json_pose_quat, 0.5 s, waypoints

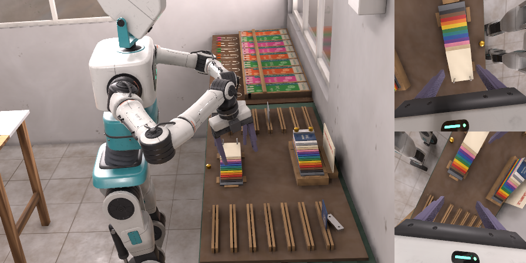R 413 -275 191, 19 14 -97, 94 27 22, 100. L 408 7 85, 0 0 -100, -100 9 0, 100. Base. Camera 263 -1727 1039, 1 89 -46, 100 -5 -7
{"right": {"position": [0.413, -0.275, 0.191], "rotation": [0.034, 0.595, 0.795, 0.111], "gripper": 0.100}, "left": {"position": [0.408, 0.007, 0.085], "rotation": [0.001, -0.673, 0.740, 0.000], "gripper": 0.100}, "base": [0.000, 0.000, 0.000]}

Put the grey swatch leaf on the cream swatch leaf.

{"left": {"position": [0.467, 0.084, 0.120], "rotation": [0.000, -0.674, 0.739, 0.001]}}
